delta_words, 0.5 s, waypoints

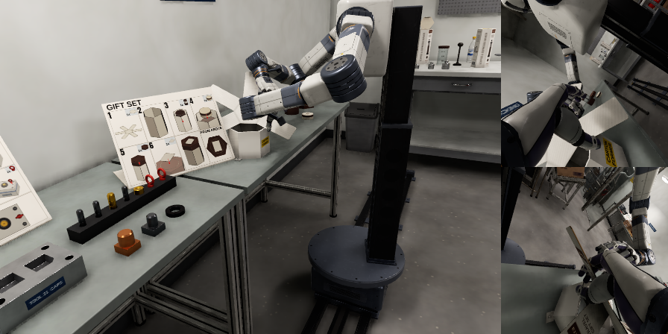R 69 349 1421, -6 99 -16, 49 -11 -86, 13, tips 15 34 124, 24 65 125, 6 59 126, -10 41 64, -21 40 59. L 81 349 1299, 10 73 67, -58 59 -56, 88, tips 15 5 124, 24 -98 126, 7 -98 125, -10 -41 66, -21 -39 59. Base. Camera 1327, -2 39 92, 100 5 0

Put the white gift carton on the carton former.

R right 0 close 1t499500500i500499500r500500501l500500499 L left 1 down 17 away 15 tipaway 0 close 1t500500500i500501500m500500500r500500500l500500500 B500500500
